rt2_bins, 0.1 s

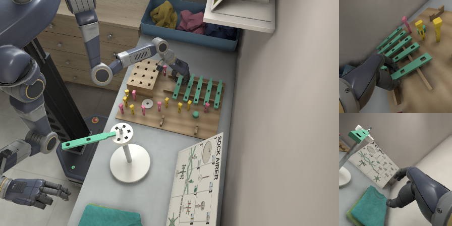R 255 -475 1046, 59 -2 -81, 80 21 57, 70, tips 15 4 125, 24 89 126, 6 89 125, -10 40 66, -21 39 60. L 498 257 821, 0 0 -100, -100 0 0, 17, tips 15 -30 124, 24 -61 125, 7 -61 125, -10 -41 58, -21 -40 52. Base. Camera 623 -575 1893, -10 50 -86, 97 25 3

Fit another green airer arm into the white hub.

0 128 128 128 128 128 128 67 128 128 128 128 128 128 128 128 128 128 128 128 128 128 128 128 127 132 128 128 128 251 128 128 128 128 128 128 128 128 128 128 128 128 128 128 128 128 128 128
